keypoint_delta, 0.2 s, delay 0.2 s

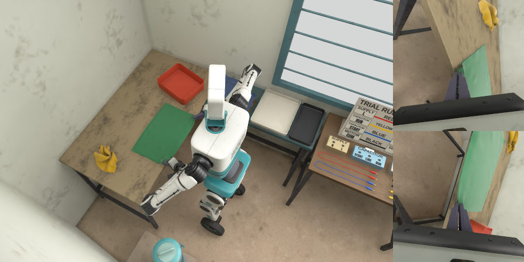R -80 1774 1191, -72 66 18, -64 -75 17, 3. L -274 1774 834, -55 66 51, -49 -75 44, 3. Base. Camera 2596, -4 85 52, 100 4 0

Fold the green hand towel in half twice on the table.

R454438525540533479527536485 L452438524529536486541534478 B500500500
